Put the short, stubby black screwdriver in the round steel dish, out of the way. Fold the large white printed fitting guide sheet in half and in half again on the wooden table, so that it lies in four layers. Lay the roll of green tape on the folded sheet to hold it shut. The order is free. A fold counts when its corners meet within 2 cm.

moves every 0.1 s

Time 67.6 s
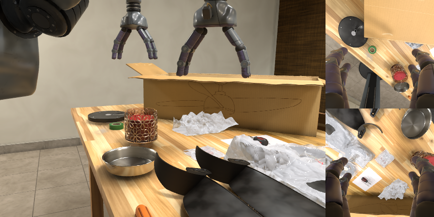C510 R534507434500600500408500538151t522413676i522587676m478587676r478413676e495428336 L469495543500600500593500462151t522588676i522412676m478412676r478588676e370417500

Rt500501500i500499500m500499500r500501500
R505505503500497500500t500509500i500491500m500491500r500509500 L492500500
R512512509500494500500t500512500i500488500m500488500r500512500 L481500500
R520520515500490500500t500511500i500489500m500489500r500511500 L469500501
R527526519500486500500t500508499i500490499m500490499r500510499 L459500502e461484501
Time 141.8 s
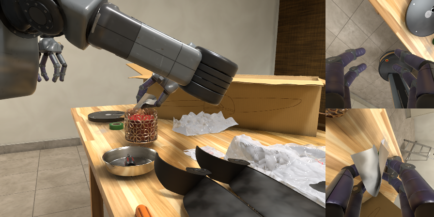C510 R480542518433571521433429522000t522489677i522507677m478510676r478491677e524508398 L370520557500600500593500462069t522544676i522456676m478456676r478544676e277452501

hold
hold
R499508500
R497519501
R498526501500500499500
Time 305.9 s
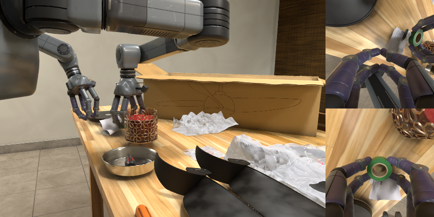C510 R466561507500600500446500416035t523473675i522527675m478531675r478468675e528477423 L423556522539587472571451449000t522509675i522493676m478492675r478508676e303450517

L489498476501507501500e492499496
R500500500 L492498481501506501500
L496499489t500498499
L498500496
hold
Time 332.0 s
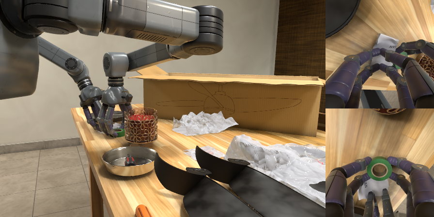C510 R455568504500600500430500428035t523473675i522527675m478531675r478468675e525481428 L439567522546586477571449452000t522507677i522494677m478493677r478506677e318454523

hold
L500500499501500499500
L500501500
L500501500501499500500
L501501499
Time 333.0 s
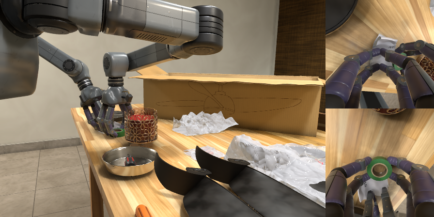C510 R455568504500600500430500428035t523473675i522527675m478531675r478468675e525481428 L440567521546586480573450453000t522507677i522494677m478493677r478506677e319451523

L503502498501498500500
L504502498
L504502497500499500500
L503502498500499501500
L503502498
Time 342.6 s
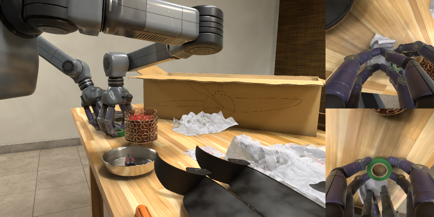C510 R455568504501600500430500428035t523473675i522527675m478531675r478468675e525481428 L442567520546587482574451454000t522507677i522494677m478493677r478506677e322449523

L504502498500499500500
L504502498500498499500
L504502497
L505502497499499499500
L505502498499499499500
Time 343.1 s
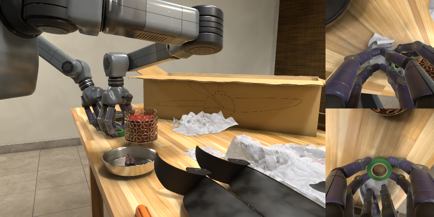C510 R455568504501600500430500429035t523473676i522527675m478531675r478468675e525481428 L443567519547587482575451456000t522507677i522494677m478493677r478506677e323449523

L505502498
L505502497500499499500
L505502497499498499500
L505502498
L505501498
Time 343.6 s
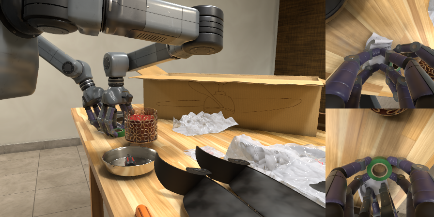C510 R455568504501600500430500429035t523473676i522527675m478531675r478468675e525481428 L444567518547586482576450458000t522507677i522494677m478493677r478506677e324449523

L504501498500499499500
hold
L502501500500500499500
hold
hold
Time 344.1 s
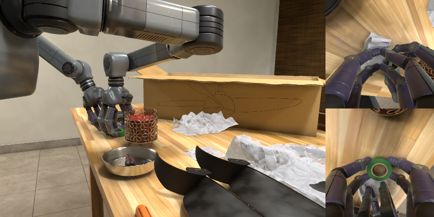C510 R455568504501600500430500428035t523473676i522527675m478531675r478468675e525481428 L445567518548586483575449458000t522507677i522494677m478493677r478506677e324448523

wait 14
L501502500
R499500501
R499497501
R499493500500500501500
R499490500
R500489500500500500500
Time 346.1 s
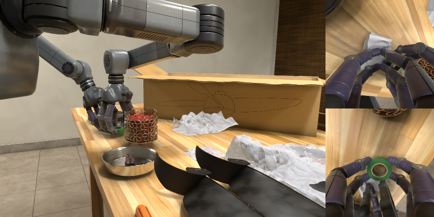C510 R455565504500600500430500428035t523473676i522527675m478531675r478468675e526481427 L445567518548586482575449458000t522507677i522494677m478493677r478506677e324449523

R500488500 L501502500
R500489500
R500490500
R500491500
R500494500
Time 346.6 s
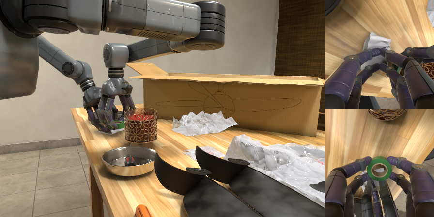C510 R455560504500600500430500429035t523473676i522527675m478531675r478468675e526479427 L445567518548586482575449458000t522507677i522494677m478493677r478506677e324449523

hold
hold
hold
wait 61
R497500497501505500500
R494500492502509499500
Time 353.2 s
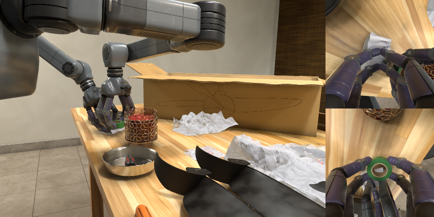C510 R454560503500600501426501432035t523473676i522527675m478531675r478468675e526479427 L445568518548586482575449458000t522507677i522494677m478493677r478506677e324449523

R492500488503513499500
R490500486503516499500
R489500485503517499500
R488500485503517499500
R488501487504517499500
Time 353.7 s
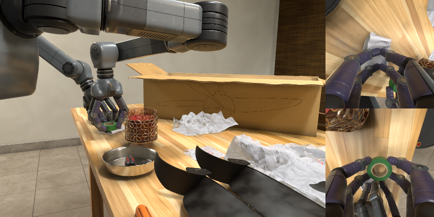C510 R448560495504600507409506458035t523473676i522527675m478531675r478468675e527479424 L445568518548586482575449458000t522507677i522494677m478493677r478506677e324449523

R488503489504517499500e499499503
R488504491504516500500
R487504493504516501500
R486504493504517501500
R487505493504517501500
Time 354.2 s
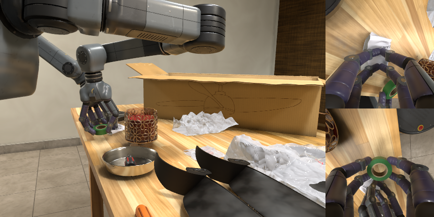C510 R441562491507599513401508490035t523473676i522527675m478531675r478468675e526481426 L445568518548586482575449458000t522507677i522494677m478494677r478506677e324449523

R487505493505517501500
R487504494505517500500
R486505493504517500500
R486505494504516501500
R488504495504514501500
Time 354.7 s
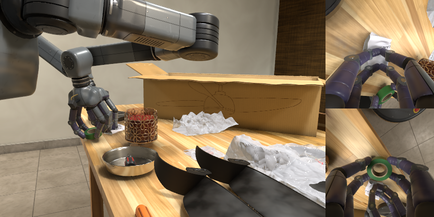C510 R434565487511598519403506523035t523473676i522527675m478531675r478468675e523485431 L445568518548586482575449458000t522507677i522494677m478494677r478506677e324449523

R490503495504512500500e494517505
R491503496503510500500e492535497
R493503497502508500500e491547489
R496502497502506500500e491543486
Re495523491
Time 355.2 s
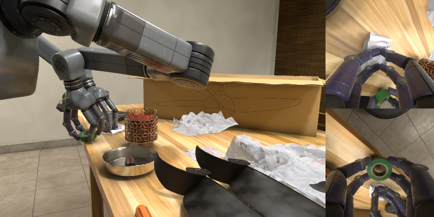C510 R430566485513597521408504538035t523473676i522527675m478531675r478468675e519503429 L445568518548586482575449458000t522507677i522494677m478494677r478506677e324449523

hold
hold
hold
R500500500500501500500
hold
hold
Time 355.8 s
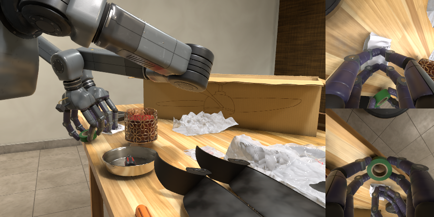C510 R430566486514597522408505539035t523473676i522527675m478531675r478468675e518505428 L445568518548586482575449458000t522507677i522494677m478494677r478506677e324449523

hold
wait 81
L501502500502500503500
L502502499504499507500
R501500500 L503502499504499508500
L503502499505499509500
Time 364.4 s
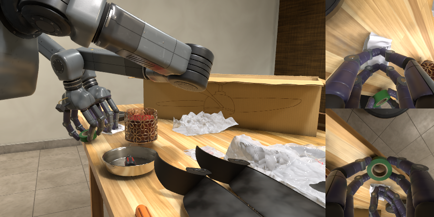C510 R431566486514597522408505539035t523473676i522527675m478531675r478468675e518505428 L446568517542590486579457457000t522507677i522494677m478494676r478507677e330445523

L503502499505499509500
L503503499505499508500
L502503499504499508500e525489496
L502503499504499508500
L502503499503500506500
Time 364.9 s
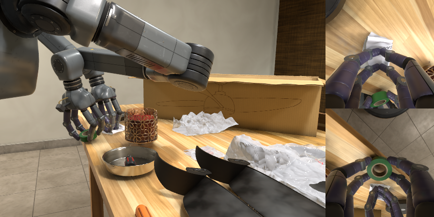C510 R431566486514597522408505539035t523473676i522527675m478531675r478468675e518504428 L446568517527596494585473456000t522507677i522494677m478494676r478507677e342439521

hold
hold
hold
hold
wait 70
R499500499
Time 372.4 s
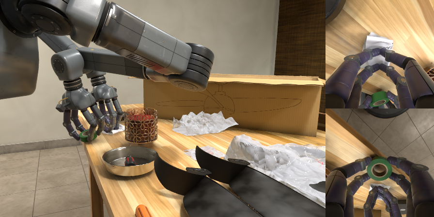C510 R431566486514597522408505539035t523473676i522527675m478531675r478468675e518505428 L447568517525597495586475455000t522507677i522494677m478494676r478507677e344438521

R496500493503500498500e495516495
R492500488505500496500e489530490 Le504497498
R491500486506500496500e488530489 L501503499502500503500e523482490
R493499489505500497500e490522491 L502503498504499507500e540472481
R497500493503500498500e494513495 L503503498505499509500e542474478
